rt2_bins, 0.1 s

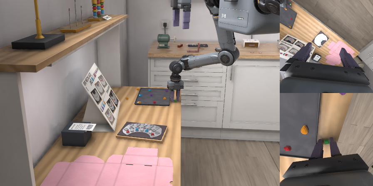R 144 -483 17, 0 0 -100, -100 7 0, 25. L 316 -57 539, 0 0 -100, 0 100 0, 94. Base. Camera 917 1258 709, -28 -90 -32, -95 30 -1

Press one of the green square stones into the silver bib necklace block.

0 128 128 128 128 128 128 254 128 128 128 128 128 128 0 128 128 128
